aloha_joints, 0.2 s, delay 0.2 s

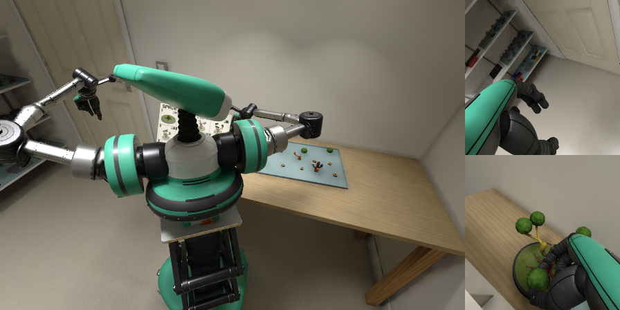R joints 110 81 -113 116 -115 41 -113, 523 -288 126, 9 36 -93, 97 -23 0, 18, tips 16 23 124, 15 67 125, 7 45 64, -10 43 56, -22 42 51. L joints -8 110 36 115 81 -84 67, 475 368 331, 0 0 -100, -85 -53 0, 45, tips 15 -16 124, 24 -76 125, 6 -77 125, -10 -40 66, -21 -39 59. Torso joints 242. Base. Camera -538 44 835, 74 -24 -63, -28 -96 3
[-0.143, 1.916, 0.624, 2.003, 1.421, -1.463, 1.163, 0.47, 0.015, -0.016, 0.124, 0.024, -0.076, 0.125, 0.006, -0.077, 0.125, -0.010, -0.040, 0.066, -0.021, -0.039, 0.059, 1.912, 1.416, -1.975, 2.018, -2.006, 0.719, -1.974, 0.19, 0.016, 0.023, 0.124, 0.015, 0.067, 0.125, 0.007, 0.045, 0.064, -0.010, 0.043, 0.056, -0.022, 0.042, 0.051, 0.242, 0.000, 0.000, 0.000]

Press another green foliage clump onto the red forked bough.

[-0.142, 1.916, 0.624, 2.003, 1.421, -1.463, 1.163, 0.47, 0.015, -0.016, 0.124, 0.024, -0.076, 0.125, 0.006, -0.077, 0.125, -0.010, -0.040, 0.066, -0.021, -0.039, 0.059, 1.920, 1.419, -1.965, 2.021, -1.989, 0.734, -1.985, 0.23, 0.016, 0.020, 0.124, 0.015, 0.070, 0.126, 0.007, 0.045, 0.064, -0.010, 0.043, 0.057, -0.022, 0.042, 0.051, 0.242, 0.000, 0.000, 0.000]
